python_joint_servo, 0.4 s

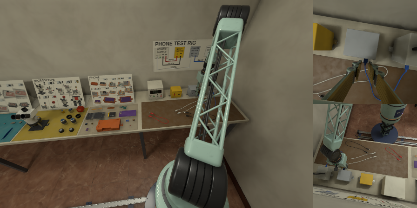R joints 65 57 83 2 38 -31, 432 -829 73, 3 -3 -100, -58 -82 0, 28. Torso joints 180. Base. Camera 40 154 831, 53 -49 -69, -68 -73 0
arm.servo_j([1.127, 0.996, 1.442, 0.031, 0.665, -0.534])
arm.gripper.move(0.028)
torso.move(0.180)
base.move(0.000, 0.000, 0.000)

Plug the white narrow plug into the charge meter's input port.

arm.servo_j([1.105, 0.911, 1.615, 0.041, 0.596, -0.903])
arm.gripper.move(0.033)
